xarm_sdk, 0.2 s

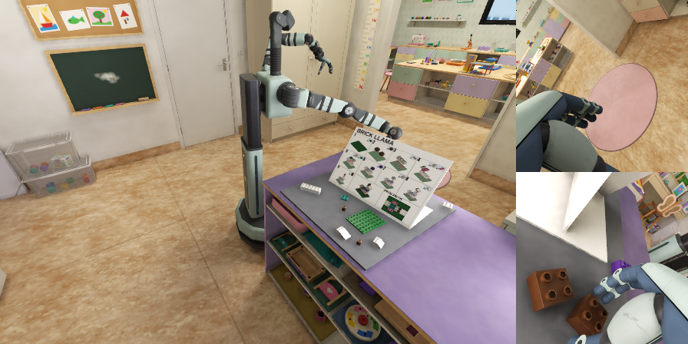R 457 -455 30, 0 0 -100, -97 24 0, 49, tips 13 9 105, 19 70 105, 5 70 105, -9 34 55. L 525 256 378, 0 0 -100, -100 0 0, 81, tips 13 10 103, 18 -89 104, 3 -89 105, -11 -90 102. Base. Camera -443 -1400 752, 22 81 -55, 96 -28 -3
right.set_servo_cartesian([456.7, -454.9, 30.3, 180.0, -0.1, -103.7])
right.set_gripper_position(517)
right.move_thumb(12.8, 8.6, 104.6)
right.move_index(19.5, 70.2, 105.5)
right.move_middle(5.3, 70.2, 105.3)
right.move_ring(-8.6, 33.7, 55.1)
left.set_servo_cartesian([524.7, 255.5, 378.4, 179.9, 0.0, -90.0])
left.set_gripper_position(850)
left.move_thumb(12.6, 10.3, 103.3)
left.move_index(17.8, -89.0, 104.3)
left.move_middle(3.4, -89.5, 105.3)
left.move_ring(-10.6, -90.1, 102.1)
base.move(0.0, 0.0, 0.0)

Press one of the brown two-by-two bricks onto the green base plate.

right.set_servo_cartesian([455.1, -455.0, 30.3, 180.0, 0.0, -103.8])
right.set_gripper_position(518)
right.move_thumb(12.8, 8.9, 104.6)
right.move_index(19.4, 70.1, 105.5)
right.move_middle(5.4, 69.5, 105.3)
right.move_ring(-8.6, 33.7, 55.0)
left.set_servo_cartesian([524.8, 255.4, 378.3, 180.0, -0.1, -90.0])
base.move(0.1, 0.0, 0.0)
